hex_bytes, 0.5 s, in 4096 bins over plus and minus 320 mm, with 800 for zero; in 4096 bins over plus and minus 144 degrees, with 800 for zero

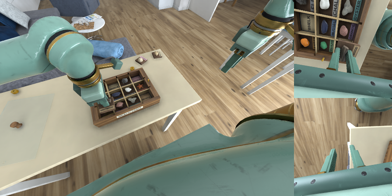R 302 252 281, 0 100 0, -82 0 -57, 35. L -157 321 175, -2 100 0, 37 0 -93, 18. Base. Camera 1230, 0 86 50, 100 0 0

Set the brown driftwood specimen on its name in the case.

800800800800800800AF1B307A88167FE8017C6FF3800800800
